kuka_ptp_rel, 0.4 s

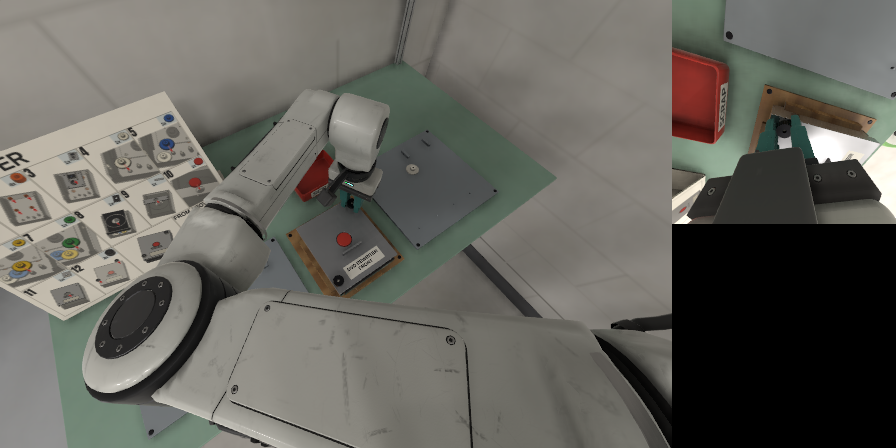R joints -53 72 102 109 -69 -85 3, 712 -35 52, 0 0 -100, -88 -47 0, 21. Torso joints 508. Base. Head -34 64. Camera 493 160 539, 36 -25 -90, -57 -82 0

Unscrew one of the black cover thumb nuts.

PTP_REL {A1 -0.76, A2 -1.98, A3 -1.45, A4 0.23, A5 1.37, A6 -2.13, A7 -12.47}
GRIP(17.8)
